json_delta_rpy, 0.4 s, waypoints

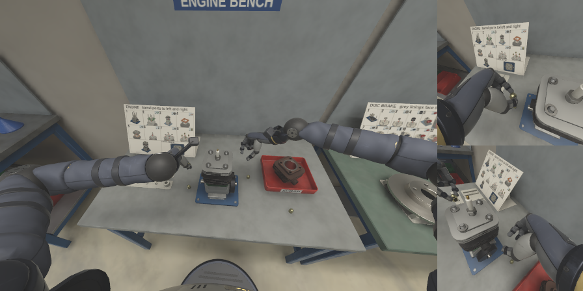R 543 -73 235, -23 33 -92, 82 57 0, 14, tips 15 26 124, 15 67 126, 6 44 74, -10 40 66, -21 39 60. L 474 161 233, 26 -32 -91, -77 -63 0, 5, tips 16 -31 124, 16 -59 125, 7 -44 64, -10 -43 57, -21 -41 52. Base. Head 5 46. Camera 131 7 703, 70 6 -72, 8 -100 0

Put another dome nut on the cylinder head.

{"right": {"position": {"x": -66.8, "y": -121.3, "z": -75.7}, "rotation": {"roll": 0.0, "pitch": 0.3, "yaw": -25.0}, "grip": 0.16, "thumb": {"thumb_x": 0.0, "thumb_y": -0.7, "thumb_z": 0.1}, "index": {"index_x": -0.3, "index_y": 0.7, "index_z": 0.0}, "middle": {"middle_x": -0.1, "middle_y": -0.2, "middle_z": 0.4}, "ring": {"ring_x": 0.0, "ring_y": -0.2, "ring_z": 0.5}, "little": {"little_x": 0.4, "little_y": 0.0, "little_z": 0.5}}, "left": {"position": {"x": -0.1, "y": -0.2, "z": 0.1}, "grip": 0.00, "thumb": {"thumb_x": 0.4, "thumb_y": -6.3, "thumb_z": -1.7}, "index": {"index_x": 0.2, "index_y": 5.7, "index_z": -1.9}, "middle": {"middle_x": -0.1, "middle_y": 0.3, "middle_z": -0.7}, "ring": {"ring_x": -0.1, "ring_y": -0.1, "ring_z": -0.1}, "little": {"little_x": 0.4, "little_y": 0.1, "little_z": 0.1}}}
